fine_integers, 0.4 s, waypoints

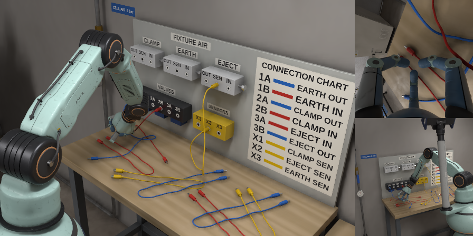R 491 336 43, 0 63 -77, -1 -77 -63, 21, tips 0 -18 133, 16 10 132, -16 9 132. Base. Camera -397 -860 880, 64 61 -46, 69 -72 0
49092,33553,4339,-24536,120,-6,2103,0,-1835,13293,1591,951,13213,-1605,949,13245,0,0,0

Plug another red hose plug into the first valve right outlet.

49192,36817,454,-24493,-92,-4,2169,0,-1828,13308,1604,953,13214,-1634,930,13251,4,1,0
